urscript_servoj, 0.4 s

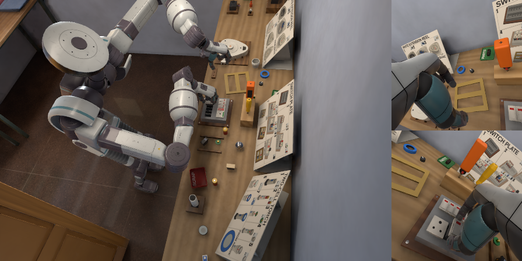R joints 102 10 -88 114 39 -102 98, 584 202 98, 0 1 -100, 100 -1 0, 23, tips 22 28 153, 23 87 154, 9 56 78. L joints 149 70 -116 128 63 -86 90, 636 348 255, 0 0 -100, -85 -53 0, 41, tips 21 -16 153, 21 -101 154, 9 -54 92. Torso joints 431. Base. Camera 845 -699 1335, -21 48 -85, 97 20 -13
servoj([1.7820, 0.1698, -1.5310, 1.9884, 0.6735, -1.7860, 1.7105]) # right
rq_move(206) # right
set_thumb([0.022, 0.028, 0.153]) # right
set_index([0.023, 0.087, 0.154]) # right
set_middle([0.009, 0.056, 0.078]) # right
servoj([2.5987, 1.2181, -2.0254, 2.2418, 1.0969, -1.4973, 1.5790]) # left
rq_move(167) # left
set_thumb([0.021, -0.016, 0.153]) # left
set_index([0.021, -0.101, 0.154]) # left
set_middle([0.009, -0.054, 0.092]) # left
set_torso([0.431])
set_base([0.000, 0.000, 0.0000])

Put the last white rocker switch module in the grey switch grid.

servoj([1.7713, 0.1739, -1.5395, 1.9821, 0.6593, -1.7742, 1.7079]) # right
rq_move(239) # right
set_thumb([0.025, 0.051, 0.147]) # right
set_index([0.026, 0.065, 0.148]) # right
rq_move(166) # left
set_middle([0.009, -0.055, 0.092]) # left
set_base([0.000, 0.000, 0.0001])
